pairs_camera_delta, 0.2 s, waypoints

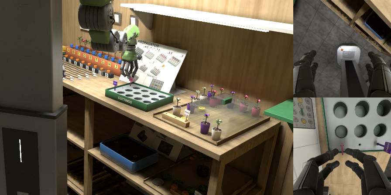R -105 -134 1965, -7 94 33, -65 21 -73, 16, tips 18 -16 146, 18 16 146, -18 16 146, -18 -15 146. L -500 -124 1698, -8 94 33, 98 12 -12, 126, tips 18 74 147, 18 -74 147, -18 -74 147, -18 74 147. Base. Camera 1473, 8 -94 -33

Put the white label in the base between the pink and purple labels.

R: position x=+7 y=-18 z=-20 rotation rx=-0.1 ry=+0.0 rz=+0.0 grip=+1 thumb thumb_x=+0 thumb_y=+0 thumb_z=+0 index index_x=+0 index_y=+1 index_z=+0 middle middle_x=+0 middle_y=+0 middle_z=+0 ring ring_x=+0 ring_y=-1 ring_z=+0 | L: position x=+0 y=+0 z=+0 | base forward=+0 left=+0 turn_left=+0.0
